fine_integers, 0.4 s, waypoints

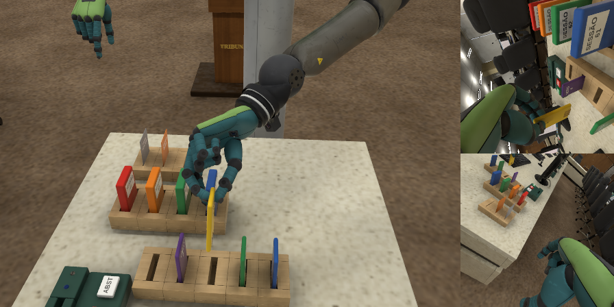R 347 -367 190, 1 4 -100, 99 13 2, 51, tips 15 2 124, 15 92 125, 6 44 74, -10 40 66, -21 39 59. L 807 30 176, 88 15 -45, -13 99 9, 2, tips 15 -40 123, 23 -58 125, 6 -56 125, -10 -43 56, -22 -42 51. Camera 1225 152 581, -78 -18 -60, -21 98 -1
34667,-36713,19004,-20619,-23407,-618,5142,1456,155,12442,1489,9209,12541,621,4384,7372,-1005,4010,6628,-2115,3948,5948,80697,3023,17609,-781,20357,1684,243,1526,-3964,12320,2348,-5837,12492,617,-5578,12465,-1022,-4302,5613,-2195,-4186,5107

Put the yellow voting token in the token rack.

34675,-36738,18979,-20617,-23404,-618,5212,1407,132,12437,1494,9243,12538,622,4385,7381,-1011,4017,6563,-2169,3940,5901,80664,3115,12917,-398,20794,1727,0,1549,-5107,11904,2266,-5331,12332,552,-4673,11966,-1056,-4250,5593,-2130,-4105,5176
